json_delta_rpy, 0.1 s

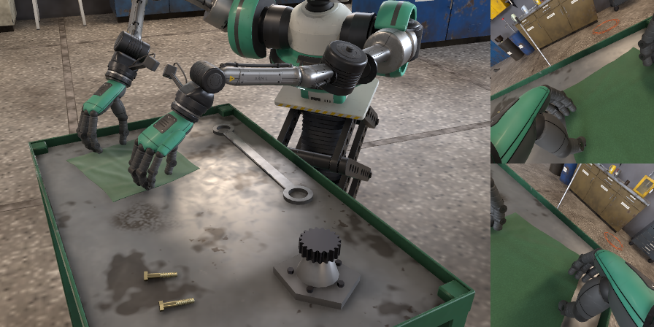R 666 -292 858, 8 13 -99, 94 -35 3, 47, tips 14 15 125, 21 77 125, 4 78 125, -13 78 121, -28 80 110. L 736 -122 858, -3 -14 -99, -91 41 -3, 47, tips 15 -16 125, 21 -77 126, 4 -77 125, -12 -78 122, -27 -80 110. Camera 1445 424 1357, -79 -38 -48, -43 90 -1

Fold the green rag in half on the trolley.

{"right": {"position": {"x": 0.3, "y": 0.0, "z": -2.0}}, "left": {"position": {"x": 0.2, "y": 0.0, "z": -2.4}}}
